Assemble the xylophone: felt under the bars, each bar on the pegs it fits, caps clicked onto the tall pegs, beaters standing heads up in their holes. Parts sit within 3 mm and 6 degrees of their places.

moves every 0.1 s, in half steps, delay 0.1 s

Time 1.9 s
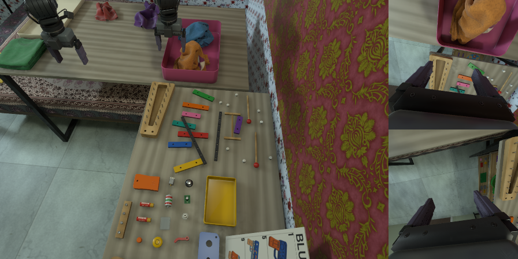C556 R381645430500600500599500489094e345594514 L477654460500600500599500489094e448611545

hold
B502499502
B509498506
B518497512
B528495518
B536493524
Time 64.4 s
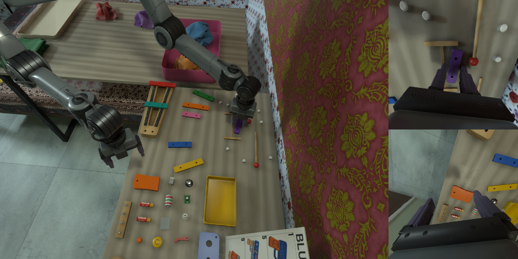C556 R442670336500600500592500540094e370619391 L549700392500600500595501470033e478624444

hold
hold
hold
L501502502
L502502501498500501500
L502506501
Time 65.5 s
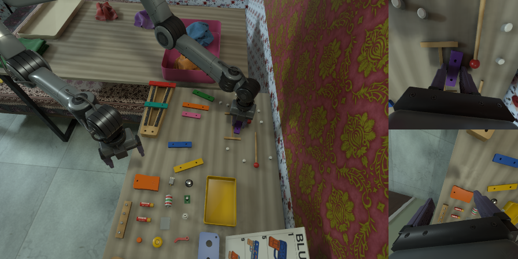C556 R442670336500600500592500540094e370619391 L549702392500600499595500470033e478623443

hold
L500502500
hold
hold
L500502500499500498467
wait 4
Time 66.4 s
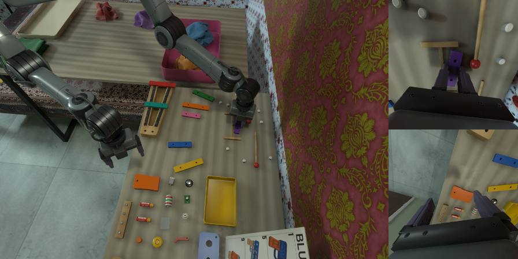C556 R442670336500600500592500540094e370619391 L549702392500600500595500470024e478623443

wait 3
L502498499
L502494499
L500488500
L500486500
L500488500
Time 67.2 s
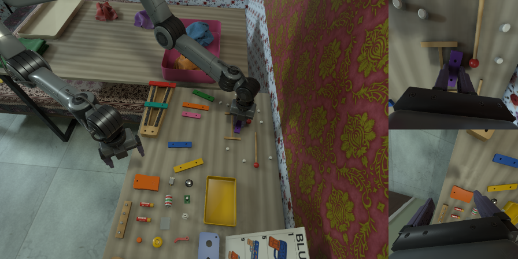C556 R442670336500600500592500540094e370619391 L549701392500600499595499470024e478624444

L500492500
L500496500
hold
hold
L500488500
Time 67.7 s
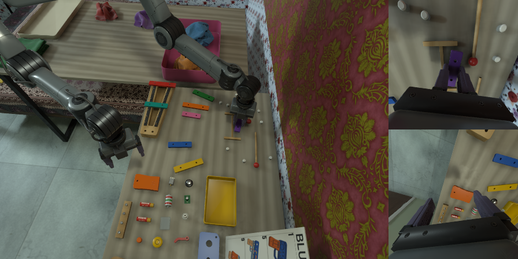C556 R442670336500600500592500540094e370619391 L549699392500600499595500470024e477624444

L498476501
L492470500501496502500
L482468503501490502500
L464474504500480500500
L445486503500472500500
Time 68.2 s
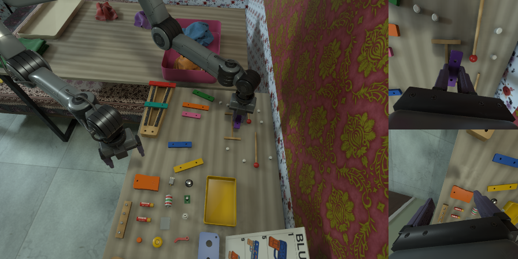C556 R443670336500600500592500540094e370619391 L545691392500600499598500478024e472627447

L437494503500468500500
L438496503500468500500
L441496504501468502500
L439494504501468502500
L437494505500468500500
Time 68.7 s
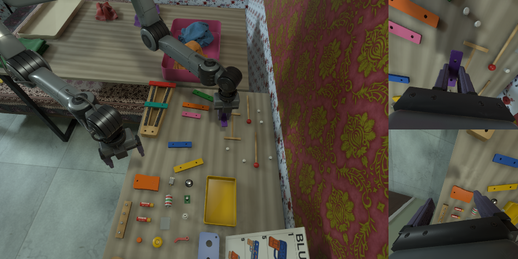C556 R442670336500600500592500540094e370619391 L528689393500600499600500509024e460633454

L437494505500468500500
L439492504501468502500
L439492504501468502500
L439492504501468502500
L439494504501468502500e494504531
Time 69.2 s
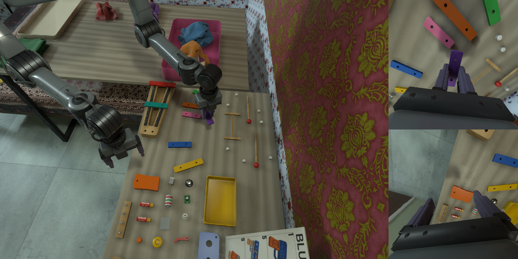C556 R442670336500600500592500540094e370619391 L510687395500600499592500540024e453635463

L439494504500468500500e498502532
L439492504502468499500e499502534
L437492505502468501500e499500534
L437494505501468502500e500500531
L439496504500468500500e504498528
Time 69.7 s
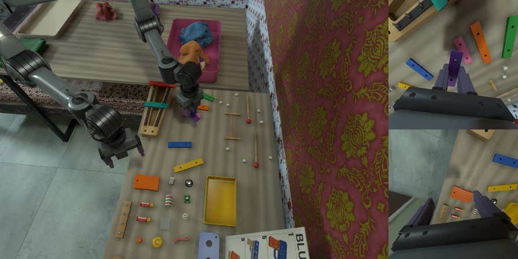C556 R442670336500600500592500540094e370619391 L493685396501600500575500566024e453635472

L441496504500468500500e507498525
L441496504500468500500e510498520
L441500504501468502500e509498518
L443500503500468500500e510498514
L440502502500468500500e512498513
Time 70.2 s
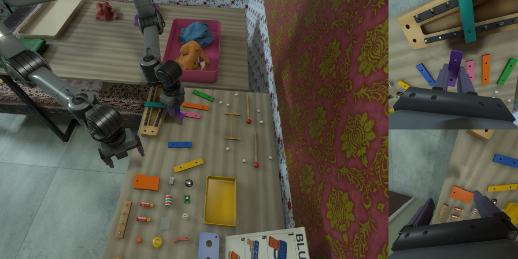C556 R442670336500600500592500540094e370619391 L476685397501600500551499586024e456635478

L441502504500468500500e513498509
L443500503499468502500e514496504
L445500503499468502500e513496503
L445502503500470500500e513498501
L453508503502476499500
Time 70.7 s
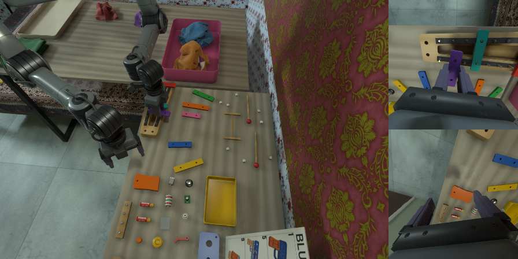C556 R442670336500600500592500540094e370619391 L460685398501600500522500597024e460634480

L465514501501484502500
L475518501501492502500
L486518502500498500500
hold
L500502500
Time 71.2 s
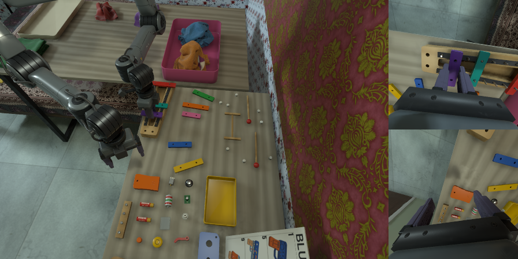C556 R442670336500600500592500540094e370619391 L454689398500600500515500599024e456634480

hold
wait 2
L501502502
L502504501498500501500
L502506499
L498506501
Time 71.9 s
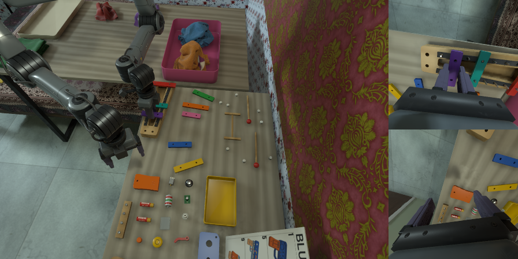C556 R442670336500600500592500540094e370619391 L455690398500600499515501599024e454635480

L500508500
L500510500
L500510500
L500510500
L500508500
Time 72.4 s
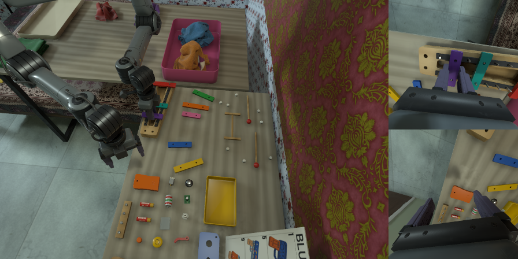C556 R442670336500600500592500540094e370619391 L455693398500600499515501599024e451635480

L500508500
L500506500
L500504500
hold
L500500500
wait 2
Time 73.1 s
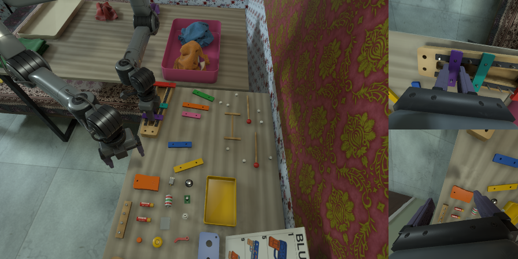C556 R442670336500600500592500540094e370619391 L455694398500600499515501599024e449635480

hold
hold
hold
L500500500500500500515
L500500500500500500508
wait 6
L500486500
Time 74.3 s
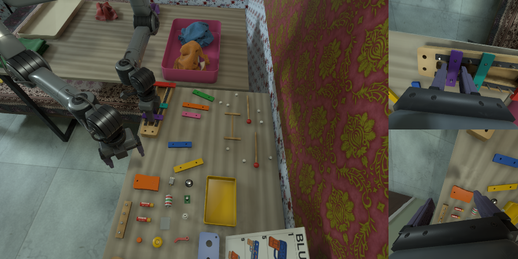C556 R442670336500600500592500540094e370619391 L455694398500600499515501599032e449635480

L502472499
L510464493
L520464482500498500500
L535480463500494500500
L549498445500490500500
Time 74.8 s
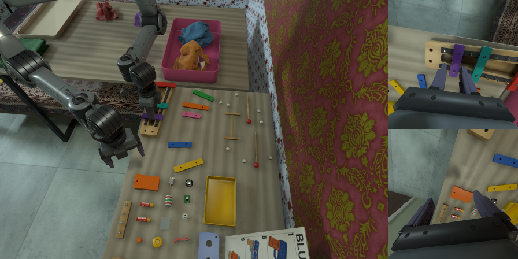C556 R443670336500600500592500540094e370619391 L459686394501600499513501599032e458634476

L555506437500490500500
L560506438500490500500
L563506441500490500500
L561506442500490500500
L555516443500492500500
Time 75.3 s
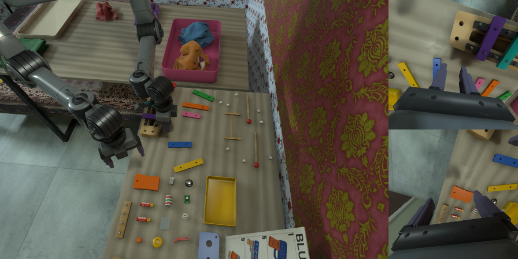C556 R442670336500600500592500540094e370619391 L476688377500600500503500600032e454634457

L548526449499494498500
L535540463
L524546475
L511540489
L503526497
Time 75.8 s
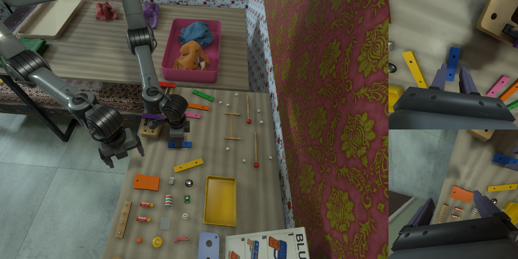C556 R442670336500600500592500540094e370619391 L484698368500600500500500600032e447631443

L500514500
hold
hold
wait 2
L501502502
L500504500
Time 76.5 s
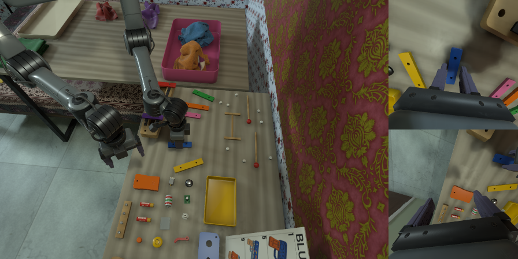C556 R442670336500600500592500540094e370619391 L485700368501600500500500600032e446631442

L500508500
L500510500500498500500
L500510500
L500508500
L500506500
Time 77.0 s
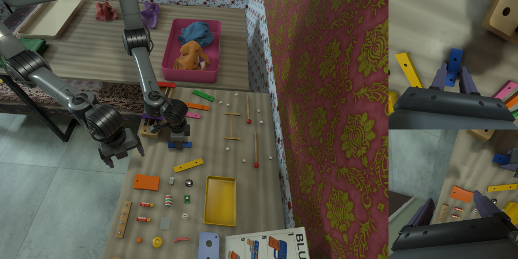C556 R442670336500600500592500540094e370619391 L484702368501600500500500600032e445631442

L500504500
hold
hold
L500500500500500500468
hold
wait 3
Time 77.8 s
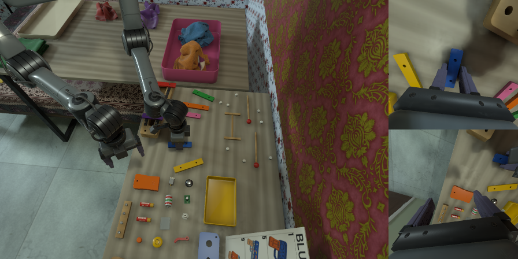C556 R442670336500600500592500540094e370619391 L484703368501600500500500600024e444631441

hold
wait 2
L500490500
L500476500
L502462499
L499452504
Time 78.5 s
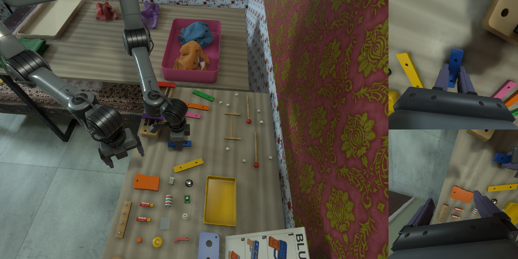C556 R442670336500600500592500540094e370619391 L484699368501600500500500600024e447631443

L490452517501502502500
L480458533501504502500
L471466543500506500500
L464472549501506502500
L459482553501506502500
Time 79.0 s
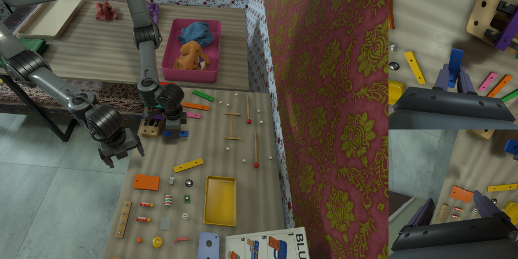C556 R442670336500600500592500540094e370619391 L479687375501600499503501600024e455634457

L459490555500506500500
L457496555502506499500
L459500555502506501500
L459500555501506502500e511498553
L457500555500508500500
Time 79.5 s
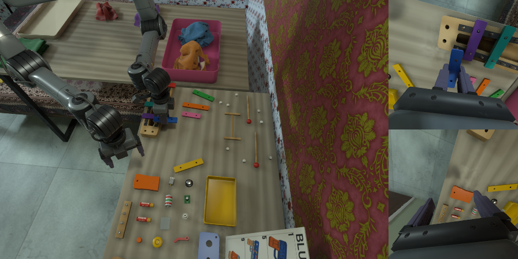C556 R442670336500600500592500540094e370619391 L468685391500600500509500600024e459634474

L459502555500508500500
L461504554501506502500
L467508545501504502500
L474514534500504500500
L485518521
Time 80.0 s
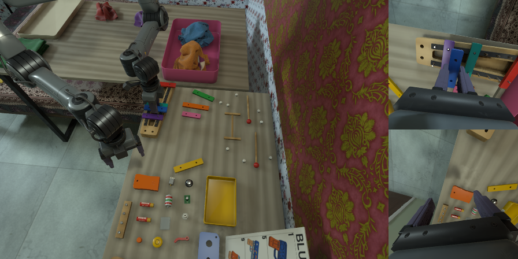C556 R442670336500600500592500540094e370619391 L457686404500600499515501599024e458633487

L493518510
hold
L500502500
hold
hold
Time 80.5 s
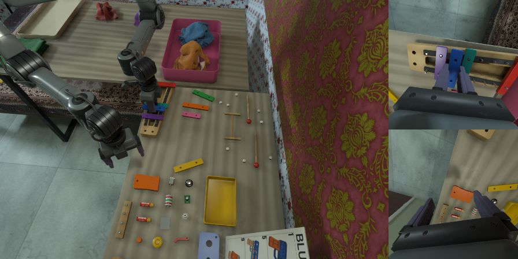C556 R442670336500600500592500540094e370619391 L456689406500600499515501599024e455633488

hold
L499502498502500499500
L499504498
L499506498
L498508501
L501510502
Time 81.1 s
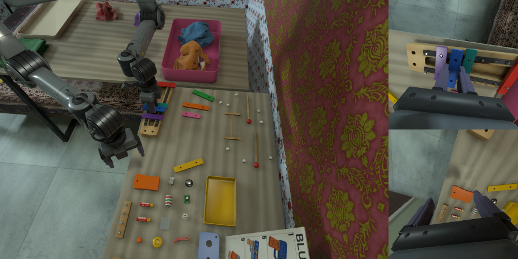C556 R442670336500600500592500540094e370619391 L456690406500600500515500599024e454634488

L500510500
L499508498
hold
hold
hold
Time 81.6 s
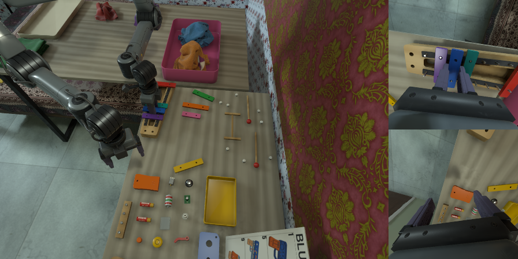C556 R442670336500600500592500540094e370619391 L456692406500600500515500599024e452634487

L500500500500500500514
L500500500500500500507
hold
hold
hold
hold
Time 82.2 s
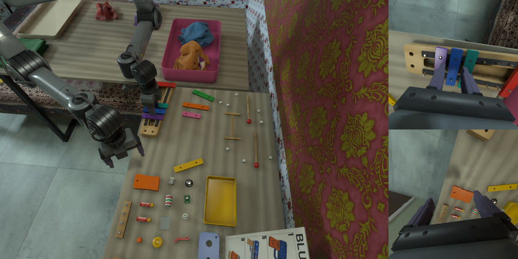C556 R442670336500600500592500540094e370619391 L456692406500600500515500599032e452634487

hold
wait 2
L500488500
L502476499
L515470500
L529472500
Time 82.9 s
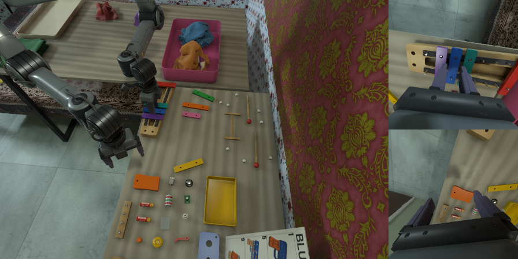C556 R442670336500600500592500540094e370619391 L456689406500600500515500599031e458633488

L552484500500502500500
L572498499500504500500
L579506499500506500500
L579508499500506500500
L581506498500504500500
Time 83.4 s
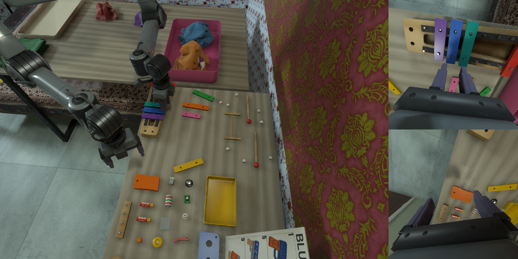C556 R442670336500600500592500540094e370619391 L473687406500600500519500598031e455634486

L581508498499504498500e492506471
L575518500499504498500
L565530501
L548542501
L533546499
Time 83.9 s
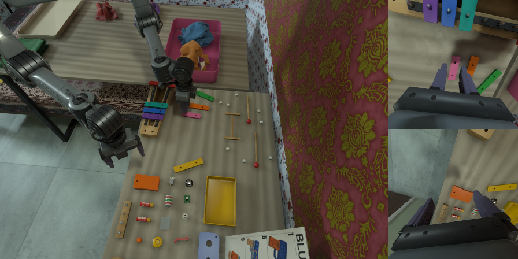C556 R442670336500600500592500540094e370619391 L493692406500600500521500598031e447636474

L516538500
L506526500
L501512502
hold
L500500500
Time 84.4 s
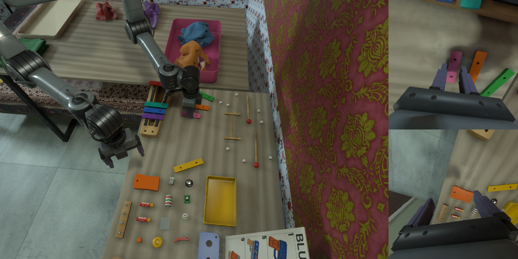C556 R442670336500600500592500540094e370619391 L497699406500600500521500598031e442636469

hold
hold
L499502498
L499504498
L500508500
L500510500
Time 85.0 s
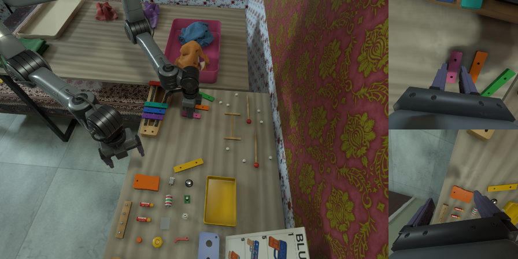C556 R442670336500600500592500540094e370619391 L497700406501600500521500598031e441636468

L498510501
L500510500
L500508500
L499504498
hold
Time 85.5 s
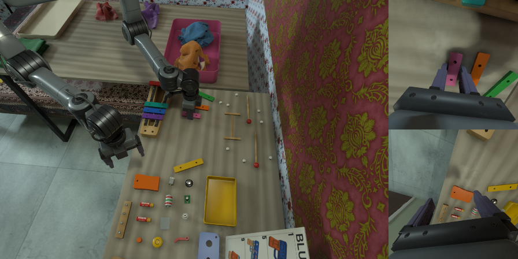C556 R442670336500600500592500540094e370619391 L496703406500600500521500598031e439636467

hold
hold
L500500500500500500469
hold
hold
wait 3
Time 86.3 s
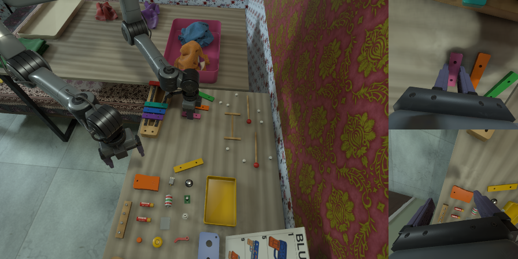C556 R442670336500600500592500540094e370619391 L496703406501600500521500598024e439636467

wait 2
L502490501
L502478501
L502462501
L498450499
L484450494
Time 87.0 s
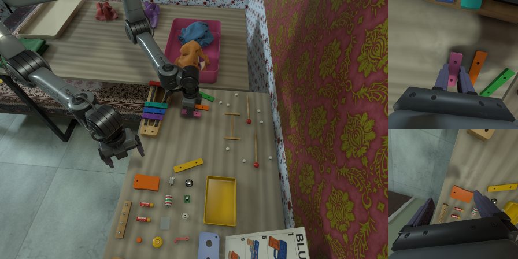C556 R442670336500600500592500540094e370619391 L497696406501600499521500598024e446636473

L468458488
L453464482501498502500
L445470480
L442482479501498502500
L438490478501496502500
